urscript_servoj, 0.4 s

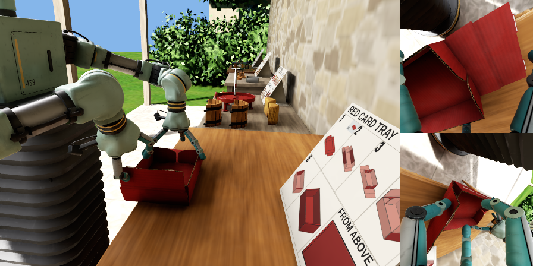R joints 60 54 -61 118 -108 85 119, 412 -139 901, -4 59 -81, -5 81 59, 66, tips 0 -42 147, 35 21 147, -35 20 147. L joints 70 33 -80 105 -143 112 124, 471 131 817, 0 -2 -100, -1 100 -2, 142, tips 0 109 127, 95 -56 128, -95 -55 129. Torso joints 331. Base. Camera 666 -746 1187, -13 94 -31, 99 14 1
servoj([1.0404, 0.9401, -1.0691, 2.0678, -1.8769, 1.4834, 2.0760]) # right
rq_move(137) # right
set_thumb([0.000, -0.042, 0.147]) # right
set_index([0.035, 0.021, 0.147]) # right
set_middle([-0.035, 0.020, 0.147]) # right
servoj([1.2166, 0.5692, -1.3935, 1.8292, -2.4997, 1.9582, 2.1645]) # left
rq_move(0) # left
set_thumb([0.000, 0.109, 0.127]) # left
set_index([0.095, -0.056, 0.128]) # left
set_middle([-0.095, -0.055, 0.129]) # left
set_torso([0.331])
set_base([0.000, 0.000, 0.0000])

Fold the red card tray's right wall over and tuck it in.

servoj([1.0731, 0.8537, -1.0804, 2.0711, -1.9253, 1.4985, 2.1642]) # right
rq_move(140) # right
set_thumb([0.000, -0.039, 0.147]) # right
set_index([0.035, 0.020, 0.147]) # right
servoj([1.2179, 0.5659, -1.4010, 1.8313, -2.5038, 1.9613, 2.1639]) # left
set_thumb([0.000, 0.109, 0.128]) # left
set_index([0.093, -0.056, 0.130]) # left
set_middle([-0.091, -0.055, 0.132]) # left
set_base([0.000, 0.000, -0.0002])
